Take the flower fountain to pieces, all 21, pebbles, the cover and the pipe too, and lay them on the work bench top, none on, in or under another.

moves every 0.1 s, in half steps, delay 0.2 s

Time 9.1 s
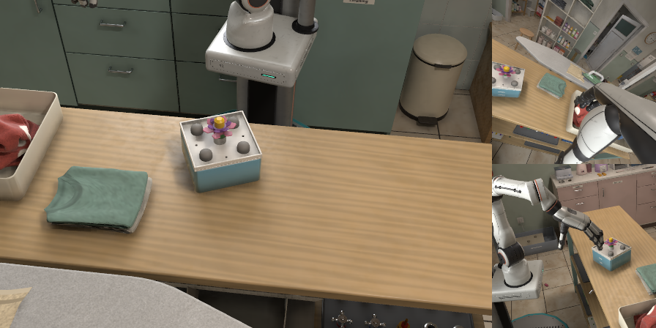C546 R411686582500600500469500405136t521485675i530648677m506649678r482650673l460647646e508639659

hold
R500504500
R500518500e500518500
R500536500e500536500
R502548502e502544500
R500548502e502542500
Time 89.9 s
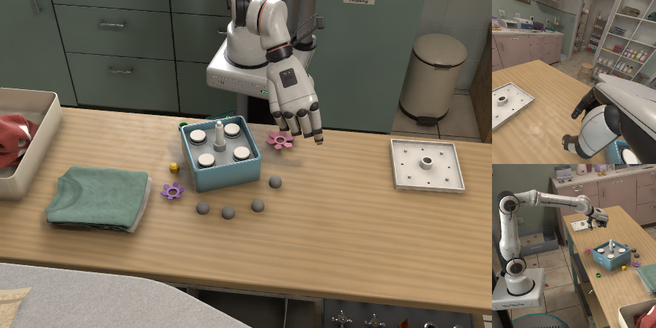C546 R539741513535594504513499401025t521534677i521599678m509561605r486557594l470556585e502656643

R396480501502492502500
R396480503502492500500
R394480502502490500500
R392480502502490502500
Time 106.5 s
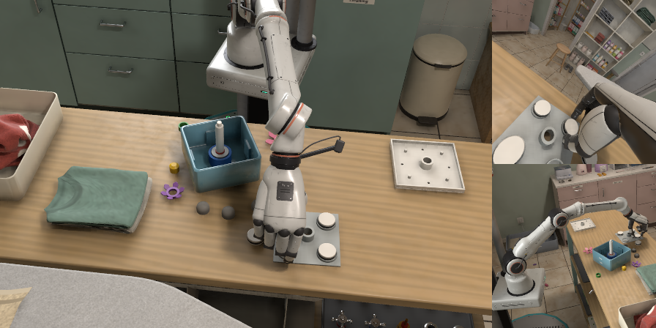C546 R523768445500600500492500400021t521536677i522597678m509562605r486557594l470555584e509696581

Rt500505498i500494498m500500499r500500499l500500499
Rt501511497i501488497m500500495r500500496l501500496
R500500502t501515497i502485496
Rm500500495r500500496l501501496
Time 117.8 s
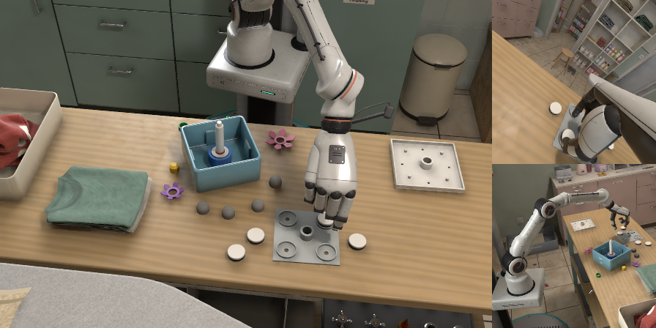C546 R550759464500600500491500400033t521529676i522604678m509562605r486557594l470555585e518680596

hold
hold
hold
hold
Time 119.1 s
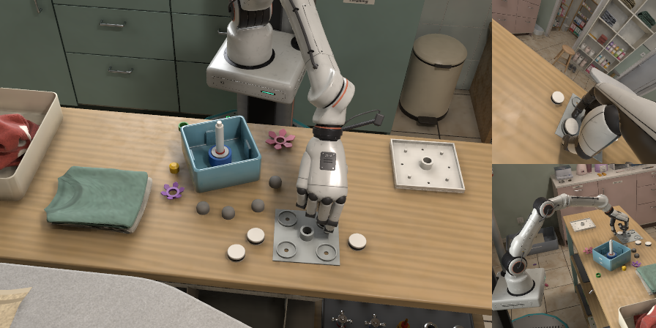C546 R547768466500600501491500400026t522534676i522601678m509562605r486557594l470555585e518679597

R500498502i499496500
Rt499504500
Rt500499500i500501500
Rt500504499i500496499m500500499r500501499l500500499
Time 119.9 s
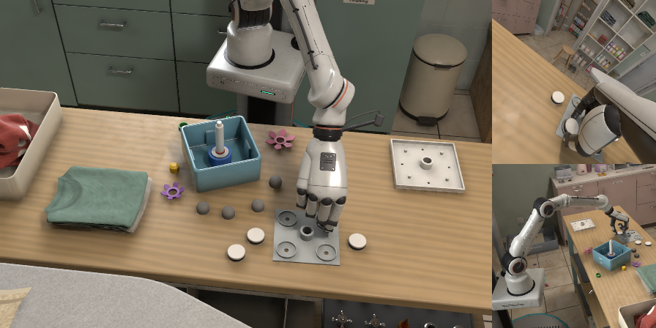C546 R547768466500600500491500400018t522539676i522596678m509562603r486557592l470556582e518679597

R500446502t500510498i501489498m500500496r500500496
R508436503t501511498m500500496r500501496l500501497
R520446505t501512497i501488497m500500496r500501496l500501497
R536466507t502514497i502486497m500500496r500501496l500501497
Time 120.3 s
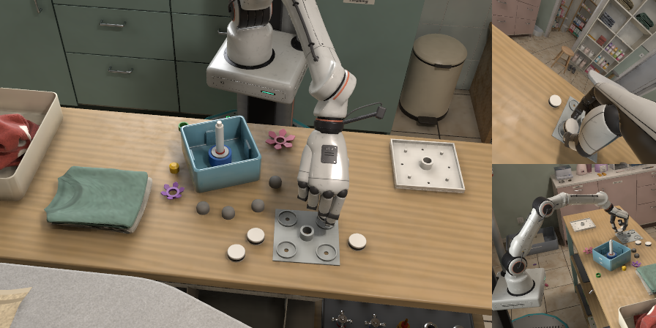C546 R547761466500600500491500400018t521540676i522595678m509561597r486557587l470557578e517678598

R545488509m500501496r499501496l500501497
R563520511
R575542511t501514497m500501497r499502498l500501498
R565552511
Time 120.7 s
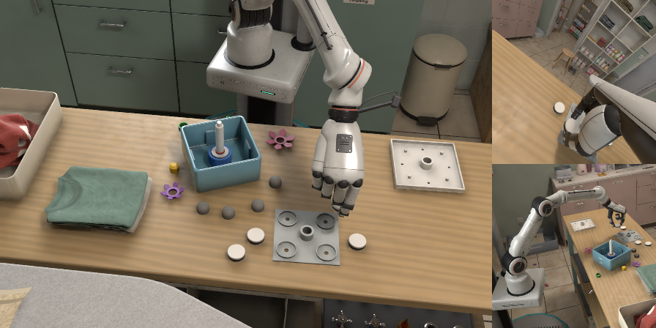C546 R556756468500600500491500400017t522540676i522595678m509562592r486558582l469558574e520678599

R543544509m500501498r500502499l500501499
R518534505
R506526504t500511497i501489497m500501500r500501499
R500514504t500504499i500496499m500500501
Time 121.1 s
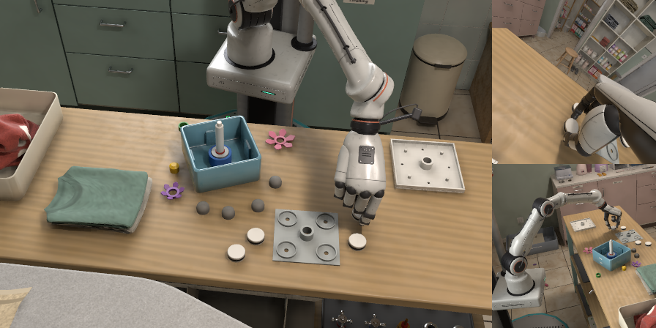C546 R568766469499600501491501400018t522540676i522595678m509563589r486560580l469559572e526682597

Rt500499500i500501500m500499501r500499500l500499500
Rt500499500
Rt500498500i500502500
Rt500498500i500502500
Rt500493500i500506500m500500502r500500502l501500502
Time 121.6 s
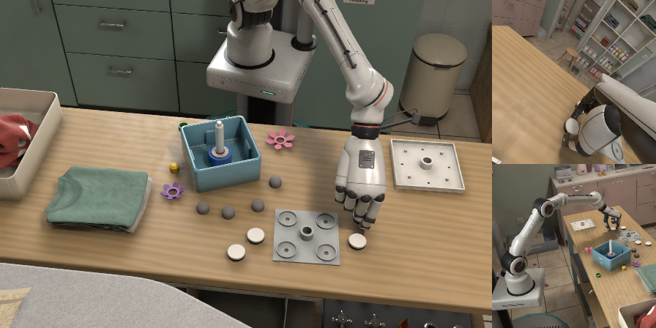C546 R569769469500600500491500400021t521538677i521597678m509563590r486559580l468559572e527683596

Ri500505500m500499508r500499506
Rm500498510r500499505l501498507
Rm500499510r500499509l501498504
Rm499500507l502496505
Rm499501505r500499506l501498504
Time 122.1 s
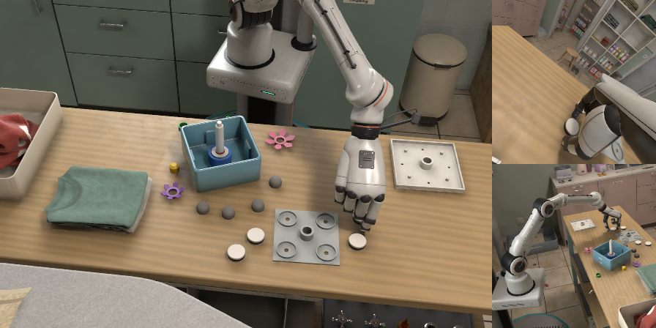C546 R569769469500600500491500400029t521532677i521603678m509561597r486558585l469558575e527683596

Rr500500503
Rr500500502l500500502
Rl500500502
R498494502
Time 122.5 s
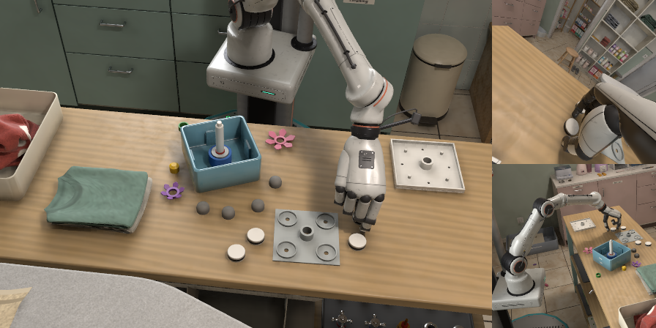C546 R569769469500600500491500400030t521531676i522604678m508561605r486557593l470555582e527683596

R498474502l500501502
R496450502i500498500
R487444507498500498500
R475450514498500496500t500502500
R452460527499500492500t500505500i499495500
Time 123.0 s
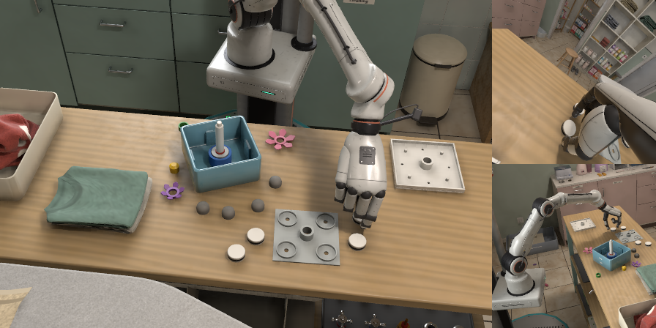C546 R568764469500600500491500400030t521531676i522604678m508561605r486557593l469555584e526682597

R433468535499502490500
R415470544499502488500i500495500
R410470548501502486500t500502500
R404468551501502484500t501507499i501492499m500500498r500500497l501500498
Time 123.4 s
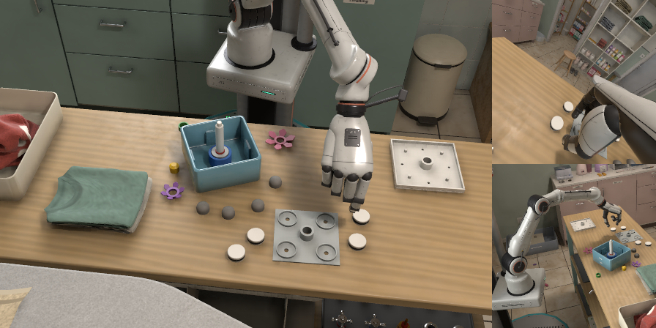C546 R559756474505600499491499400024t521535676i521600678m508561605r486557593l469555584e519673605

R404470549499502484500t500501500i500498500m500500501r499500500l501500500
R402470549499502486500t500499500r500500501
R406470549501502486500i499502500r500500502
R406470549501502486500
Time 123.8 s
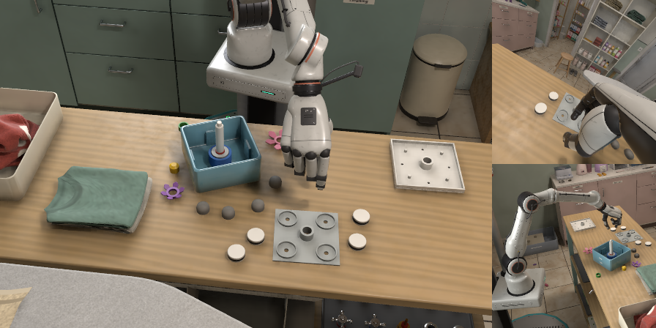C546 R540749484516599497489499401017t522540676i522594678m509561604r486557592l470555583e508663619

R406470549501502486500t500499500
R406470549501500486500
R404470549501500486500
R404472549501502486500
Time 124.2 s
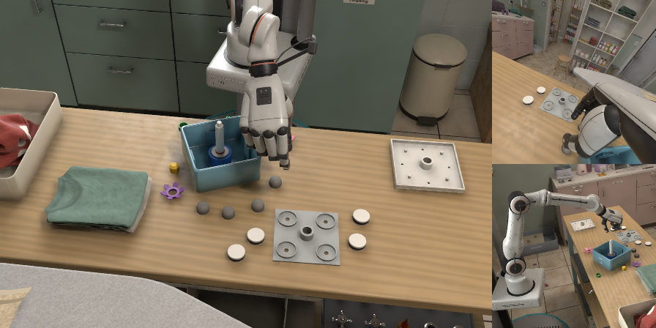C546 R520743494527596496488499401021t521537676i522597678m509561605r486557594l470555584e501658631

R406472547501502486500
R406472549501500486500
R406472549501500486500
R419474542501502486500
